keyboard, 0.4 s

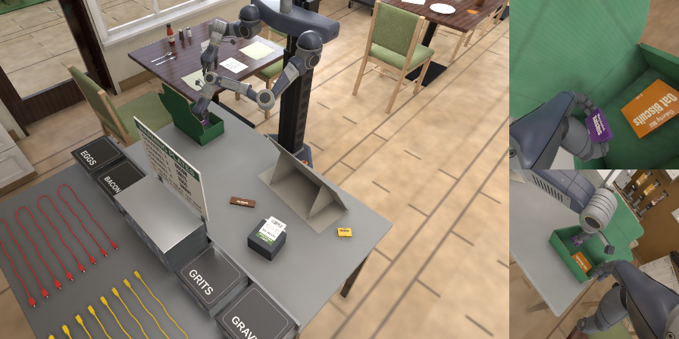R -241 1034 1655, -8 100 4, -45 0 -89, 80, tips 15 -1 124, 23 94 125, 6 94 126, -10 40 66, -21 39 60. L -283 1172 1388, 13 98 -13, 71 0 70, 57, tips 16 -11 124, 23 -83 125, 7 -82 125, -10 -43 56, -22 -42 51. Base. Camera 2035, 0 75 67, 100 0 0

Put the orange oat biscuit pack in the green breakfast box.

R> d1 r2 w1 L> a1 f54 s2 x15 thumb -1 5 2 index 0 -2 1 middle -1 -2 0
